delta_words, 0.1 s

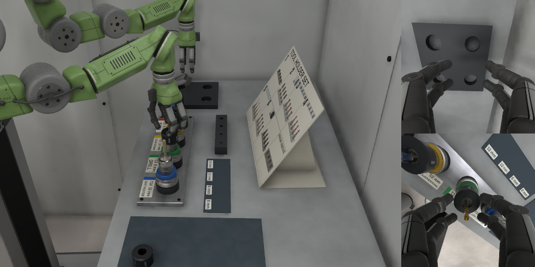R -111 657 1028, 1 100 0, 66 -1 -75, 40, tips 20 -30 146, 18 26 147, -18 23 146, -18 -27 146. L -68 693 1525, -1 100 0, 4 0 100, 51, tips 18 34 147, 18 -34 147, -18 -34 147, -18 34 146. Base. Camera 812, -1 55 83, 100 3 0

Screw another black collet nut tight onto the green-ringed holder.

R up 47 tipaway 0 open 15t499494500i500509499m500512500r500492500 L right 0 open 1t500500500i500500500m500500500r500500500 B500500500
